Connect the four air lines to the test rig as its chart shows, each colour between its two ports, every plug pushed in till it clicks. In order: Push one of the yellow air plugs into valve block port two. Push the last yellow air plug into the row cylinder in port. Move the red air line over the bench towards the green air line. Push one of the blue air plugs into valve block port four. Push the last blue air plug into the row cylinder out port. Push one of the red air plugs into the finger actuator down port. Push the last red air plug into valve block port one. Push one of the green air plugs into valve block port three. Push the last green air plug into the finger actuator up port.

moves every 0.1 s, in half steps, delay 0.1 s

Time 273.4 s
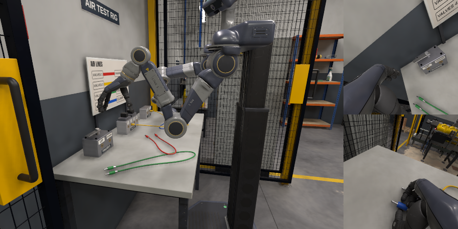C515 R502610621507593536598499483011t517528607i517566608m506543574r490540566l479539560e486516547 L444544431500600500600500491096t515512623i521394624m504394625r487393622l472396602e504560427

R500498494i500495500
Ri501495500
Rt500501500i501495500
Rt500502500i501495500
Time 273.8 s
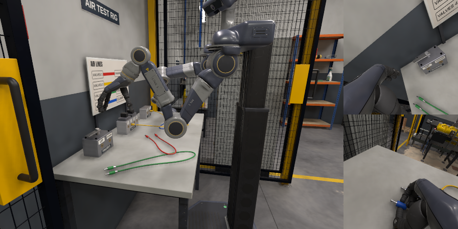C515 R502610621507593537598499483003t517533607i518559608m506543574r490540566l479539560e486516546 L444544431500600500600500491096t515512623i521394624m504394625r487393622l472396602e504560427

Rt501503498i501495498
Rt502513492i503487491m500500497r500500497l500501498
R501498499t503522486i504479485l501500497
R500488500501494501500t503523485i505479484m500500497r500500497l501500497
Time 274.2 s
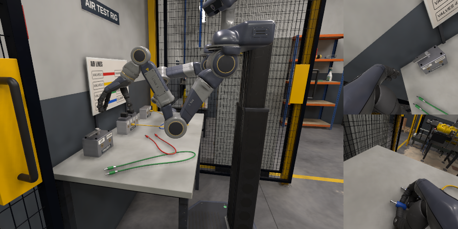C515 R502610621507593536598499483000t518535605i519557607m506544573r490540565l479539558e486516546 L444544431500600500600500491096t515512623i521394624m504394625r487393622l472396602e504560427

R499474501501488504500t503522486i505479485m500500497r500500497l501500497
R494462500501478504500m500500497r500500497
R489458497503468506500m500500497r500500497l500500498
R483458494503458506500m500500497r500500497l500500498
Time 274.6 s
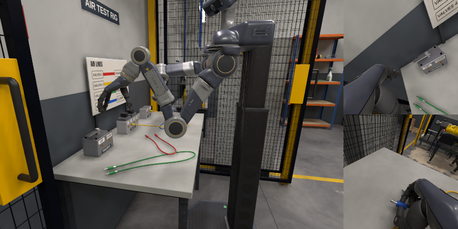C515 R500604621500593538600502496000t518536605i519556607m506544569r490540561l479539555e485512542 L444544431500600500600500491096t515512623i521394624m504394625r487393622l472396602e504560427

R475460490503452506500
R469468490501450504500m500500497r500501497l500501498
R466476490501450504500
R465482489500450506500
